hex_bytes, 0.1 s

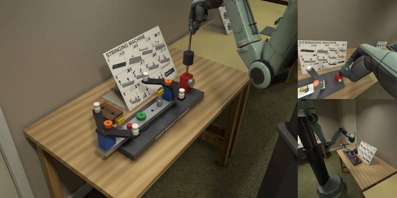R 186 495 1171, -23 97 -4, -17 0 99, 4, tips 20 40 148, 21 72 150, 8 54 76, -13 52 67. Base. Camera 895, 0 59 81, 100 -1 0

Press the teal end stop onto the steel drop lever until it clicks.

7A08807E481A7E87CEFFF800800800800800800800800800800800800800800800
